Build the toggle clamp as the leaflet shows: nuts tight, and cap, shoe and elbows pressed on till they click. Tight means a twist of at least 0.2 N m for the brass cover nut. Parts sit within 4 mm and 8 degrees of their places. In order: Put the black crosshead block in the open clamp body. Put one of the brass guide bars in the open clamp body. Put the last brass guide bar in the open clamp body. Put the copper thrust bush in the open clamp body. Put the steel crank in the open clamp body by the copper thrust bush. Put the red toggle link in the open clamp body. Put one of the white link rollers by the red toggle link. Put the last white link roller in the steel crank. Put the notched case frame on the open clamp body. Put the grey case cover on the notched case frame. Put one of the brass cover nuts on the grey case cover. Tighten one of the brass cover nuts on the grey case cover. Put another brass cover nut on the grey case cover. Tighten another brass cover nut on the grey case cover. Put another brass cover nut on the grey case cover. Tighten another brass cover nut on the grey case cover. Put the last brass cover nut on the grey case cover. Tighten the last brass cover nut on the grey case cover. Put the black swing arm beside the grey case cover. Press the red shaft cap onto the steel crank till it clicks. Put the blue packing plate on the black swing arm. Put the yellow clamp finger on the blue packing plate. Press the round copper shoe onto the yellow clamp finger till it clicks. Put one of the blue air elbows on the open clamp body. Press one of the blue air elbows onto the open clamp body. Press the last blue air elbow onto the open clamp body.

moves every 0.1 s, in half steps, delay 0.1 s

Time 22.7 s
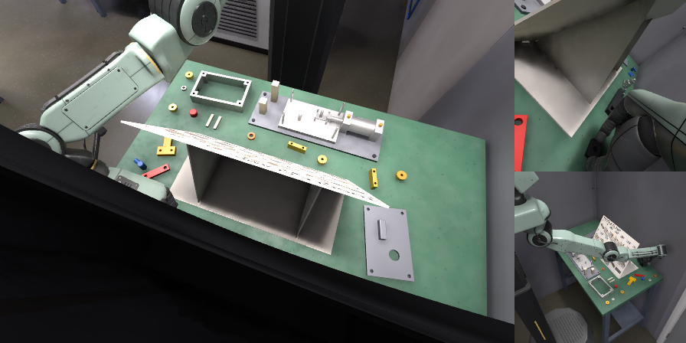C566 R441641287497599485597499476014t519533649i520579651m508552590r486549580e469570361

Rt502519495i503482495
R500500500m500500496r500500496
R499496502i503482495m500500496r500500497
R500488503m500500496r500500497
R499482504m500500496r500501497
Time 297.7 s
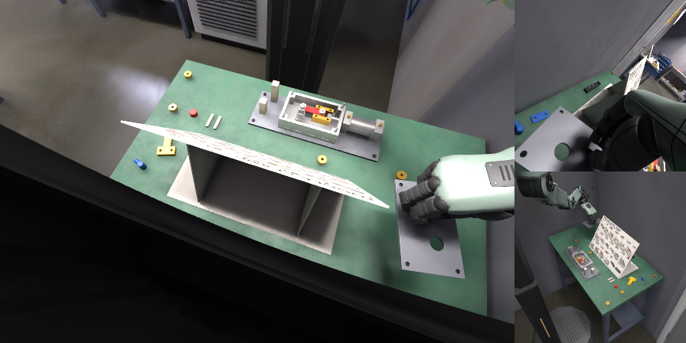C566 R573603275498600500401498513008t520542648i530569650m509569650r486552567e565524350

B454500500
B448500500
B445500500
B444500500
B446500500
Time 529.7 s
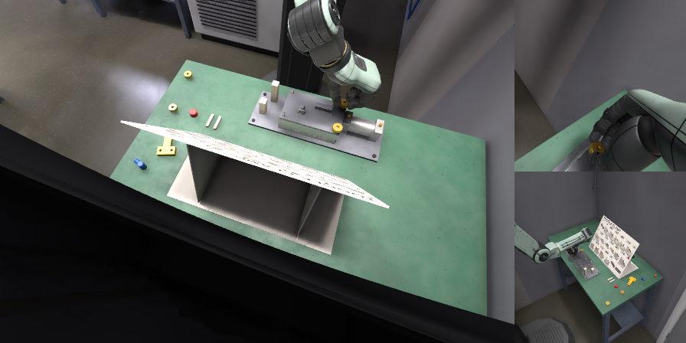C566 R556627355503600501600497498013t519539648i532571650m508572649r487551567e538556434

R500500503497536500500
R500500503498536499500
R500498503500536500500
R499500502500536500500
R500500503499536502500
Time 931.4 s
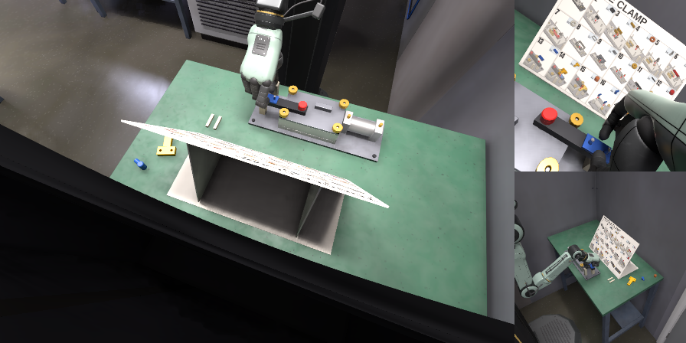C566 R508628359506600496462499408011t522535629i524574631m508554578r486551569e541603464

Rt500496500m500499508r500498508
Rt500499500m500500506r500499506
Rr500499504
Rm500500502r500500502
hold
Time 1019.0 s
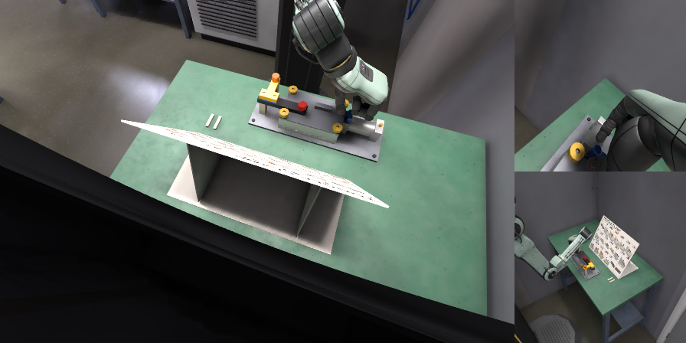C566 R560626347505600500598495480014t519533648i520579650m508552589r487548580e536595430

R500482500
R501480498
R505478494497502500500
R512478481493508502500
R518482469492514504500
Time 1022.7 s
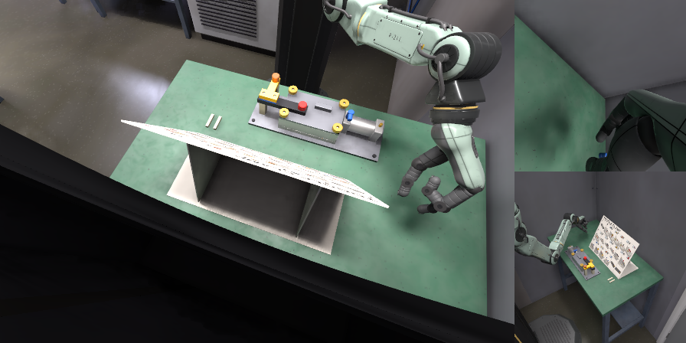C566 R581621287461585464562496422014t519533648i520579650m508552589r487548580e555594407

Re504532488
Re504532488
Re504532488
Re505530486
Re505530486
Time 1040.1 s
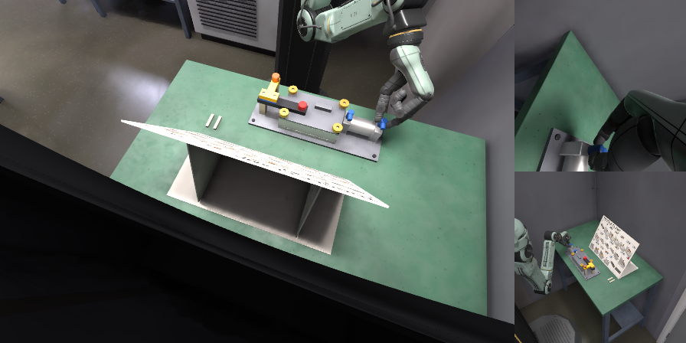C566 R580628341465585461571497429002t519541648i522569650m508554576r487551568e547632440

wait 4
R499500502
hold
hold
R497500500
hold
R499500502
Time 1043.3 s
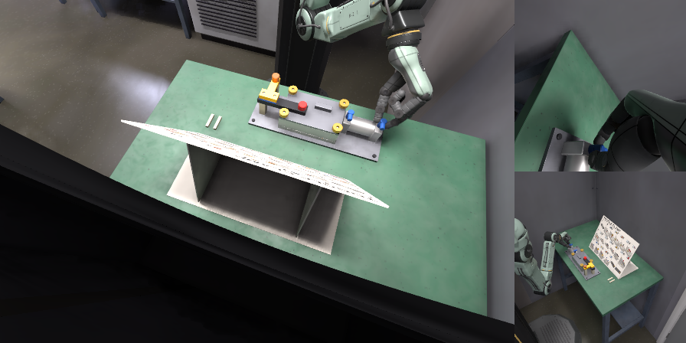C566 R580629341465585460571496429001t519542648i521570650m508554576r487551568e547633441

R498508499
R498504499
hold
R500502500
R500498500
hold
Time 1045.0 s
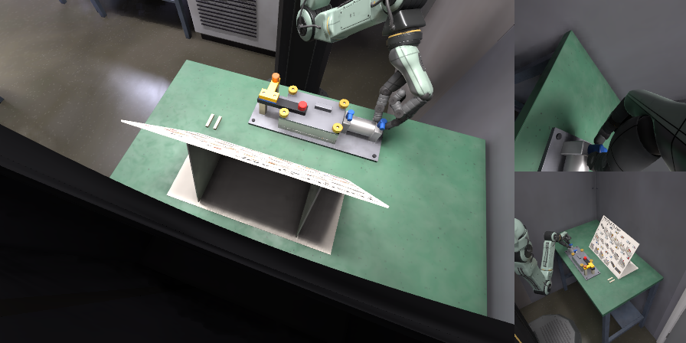C566 R580628341465585461571497429005t520539648i521572650m509554576r487551568e547633441

Rt500494500i499507499m500499503r500499503
Rt500492500i499511499m500500505r500498507
Ri499508500m500497507r500497508
Rm499499508r500499507
Ri500500501m499501505r500500505
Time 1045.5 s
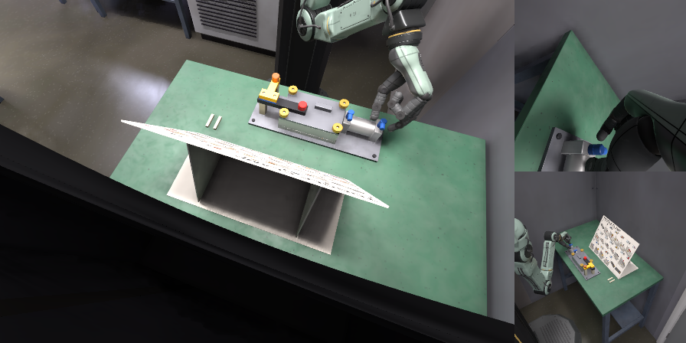C566 R580628341465585461571497429017t520531648i520582650m509551582r487548575e547633441

Rm500502504r500500503
Rm500500503
Rm500500503r500500501
Rm500500502
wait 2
R500498500
R500494500
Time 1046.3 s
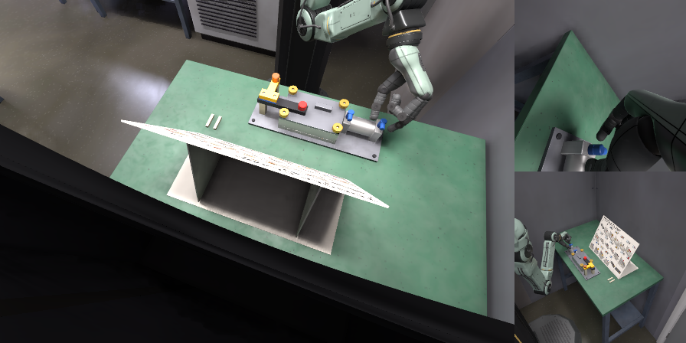C566 R580628341465585461571497429018t520531648i520582650m508552589r487549580e547633441

R500486500
R500482500
R500478500
R498474499501502498500t500498501i500502500
R496470499504502495500t500494501i499505500
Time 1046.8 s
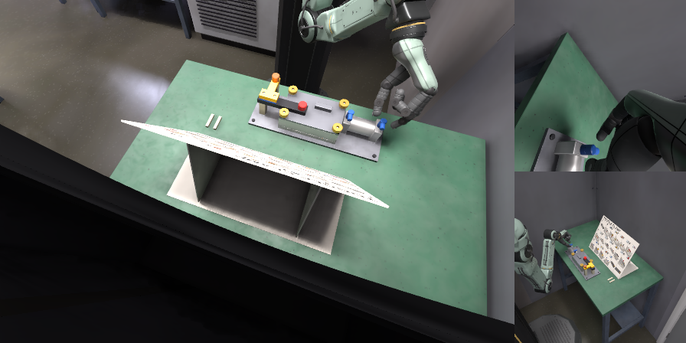C566 R580624341465585461571497429018t520530648i520582650m508552589r487549580e548632438

R493468500506504492500t500491500i499508499
R490462497510506490500t500490500i499510500
R485460496512508487500t500489500i500511500
R484462498512510487500t500490500i500510500
R484466498511508488500
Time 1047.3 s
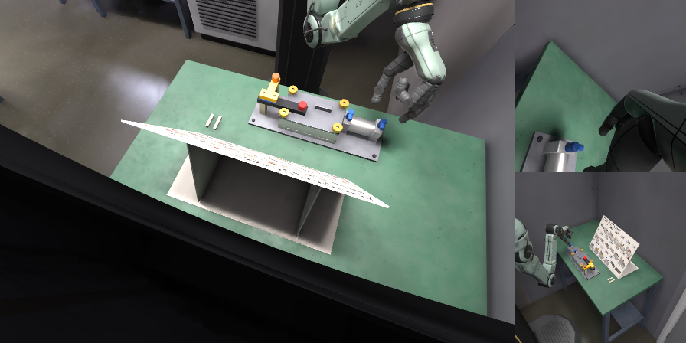C566 R577614341472591469566496425039t519517649i520596650m508553589r487549580e551629428

R490474497510506490500
R494484498506504495500
R498492499502502497500
hold
hold
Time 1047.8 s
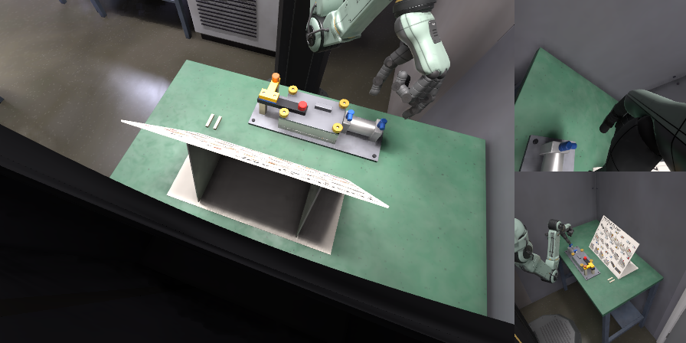C566 R576609341477594476563496422046t519512649i519600650m508553589r487549580e552626419

hold
hold
hold
R500502500
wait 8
R500498500
R500490500e501490496
R500476500e501478498
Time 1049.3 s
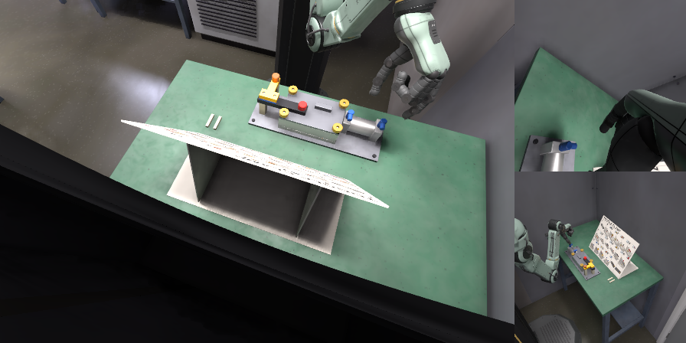C566 R576609341477594476563496422046t519512649i519600650m508553589r487549580e552626419

R500464500e501464498
R500456500e501458496
R499450502e504456491
R499456502e502458494
R498460499e501460498
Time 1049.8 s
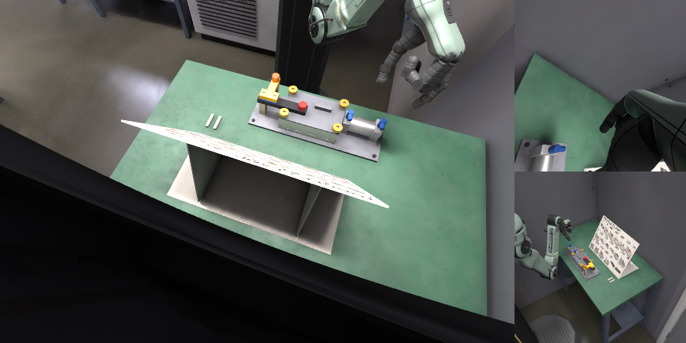C566 R576599341477594476563496422046t519512649i519600650m508553589r487549580e552617418

R500462500e501460498
R500464500e500462500
R500462500e501462498
R500462500e500462500
R500462500e500462500
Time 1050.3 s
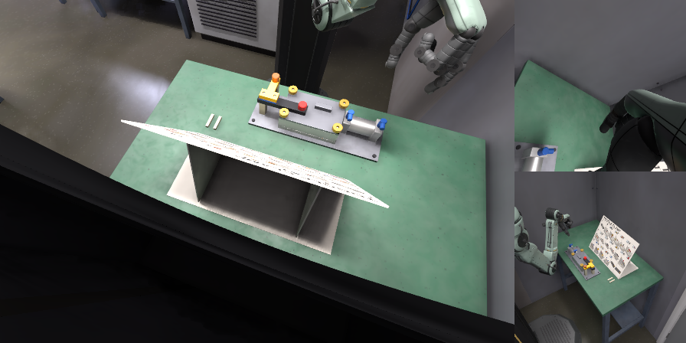C566 R575588341477594476563496422046t519512649i519600650m508553589r487549580e552606417

R500466500e500462503
R500464500e500462500
R500464500e500462500
R500464500e500462500
R500462500e500462500
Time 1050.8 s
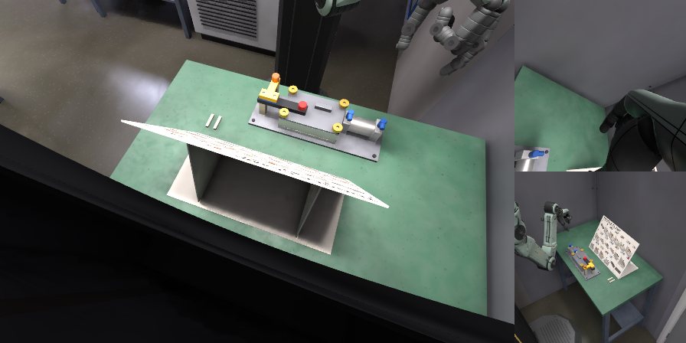C566 R576577341477594476563496422046t519512649i519600650m508553589r487549580e552596418

R500464500e500462503
R500472500e497464510
R500484500e497476510
hold
hold
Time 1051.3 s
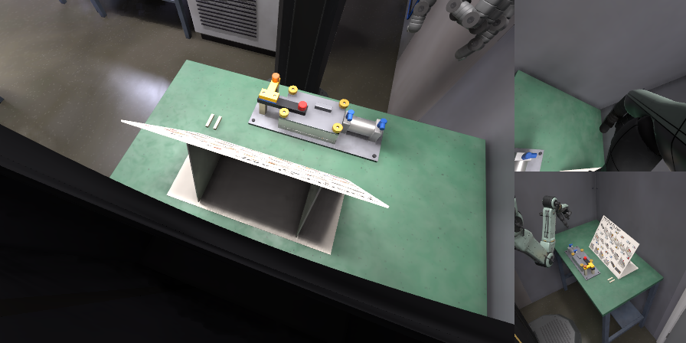C566 R576569341477594476563496422046t519512649i519600650m508553589r487549580e552586419

hold
hold
hold
hold
hold
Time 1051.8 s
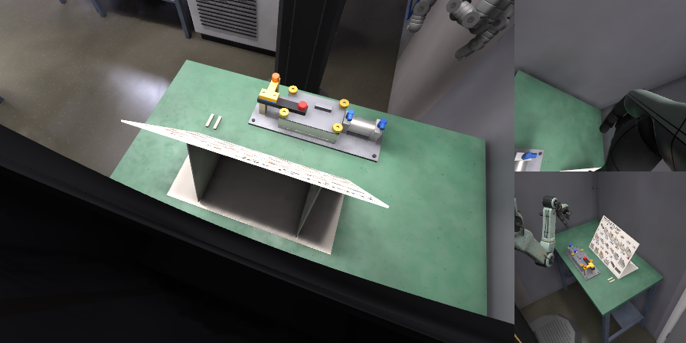C566 R576569341477594476563496422046t519512649i519600650m508553589r487549580e552586419

hold
hold
hold
hold
hold
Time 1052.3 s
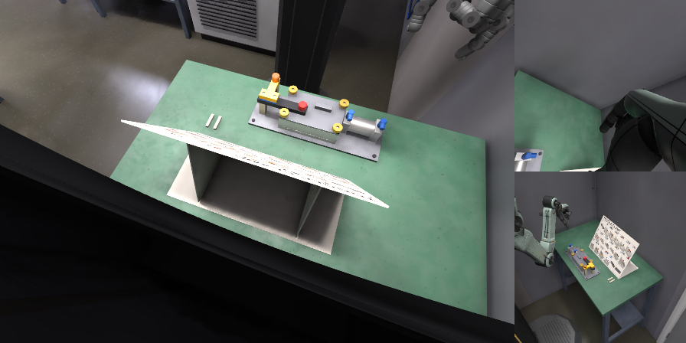C566 R576569341477594476563496422046t519512649i519600650m508553589r487549580e552586419

done
